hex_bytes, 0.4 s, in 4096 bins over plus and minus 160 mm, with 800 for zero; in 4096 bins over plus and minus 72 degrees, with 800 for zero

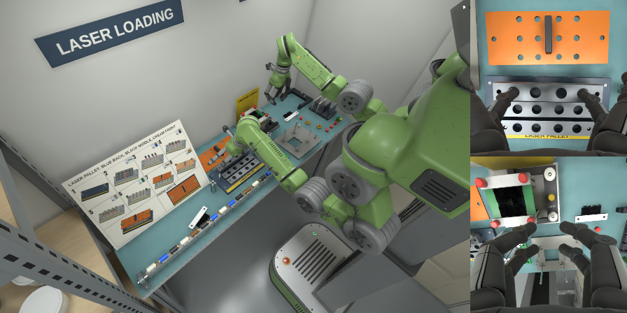R 187 708 905, -4 100 5, 79 0 62, 30, tips 19 -23 146, 18 23 146, -18 23 146, -18 -23 146. L -18 830 674, -26 92 29, 74 0 67, 126, tips 18 99 131, 18 -103 128, -18 -51 147, -18 52 147. Base. Camera 874, 0 78 62, 100 0 0

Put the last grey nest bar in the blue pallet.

7FB8007FD800800800C398008008008008008008008008008008008007E180186C7F67E67FC000800800800800800800800800800800800800800800800
